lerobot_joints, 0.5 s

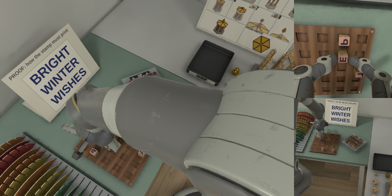R joints -36 41 -12 102 4 40 -24, 573 252 36, 6 3 -100, 88 48 7, 25, tips 0 -25 176, 30 124 157, 0 23 178, -30 125 157. Torso joints 755. Camera 310 263 749, 40 -28 -87, -51 -86 5
{"j1.pos": -35.6, "j2.pos": 41.0, "j3.pos": -12.1, "j4.pos": 102.0, "j5.pos": 3.8, "j6.pos": 40.0, "j7.pos": -23.7, "grip.pos": 16, "thumb_x.pos": 0.0, "thumb_y.pos": -25.1, "thumb_z.pos": 176.2, "index_x.pos": 30.3, "index_y.pos": 124.1, "index_z.pos": 157.1, "middle_x.pos": 0.0, "middle_y.pos": 23.0, "middle_z.pos": 178.0, "ring_x.pos": -30.3, "ring_y.pos": 124.7, "ring_z.pos": 156.9, "t1.pos": 754.7}

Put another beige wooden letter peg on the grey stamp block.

{"j1.pos": -35.6, "j2.pos": 41.1, "j3.pos": -12.0, "j4.pos": 102.0, "j5.pos": 3.9, "j6.pos": 39.7, "j7.pos": -23.7, "grip.pos": 3, "thumb_x.pos": 0.0, "thumb_y.pos": -21.8, "thumb_z.pos": 176.2, "index_x.pos": 30.3, "index_y.pos": 125.1, "index_z.pos": 157.0, "middle_x.pos": 0.0, "middle_y.pos": 19.6, "middle_z.pos": 178.0, "ring_x.pos": -30.3, "ring_y.pos": 124.7, "ring_z.pos": 155.9, "t1.pos": 754.7}
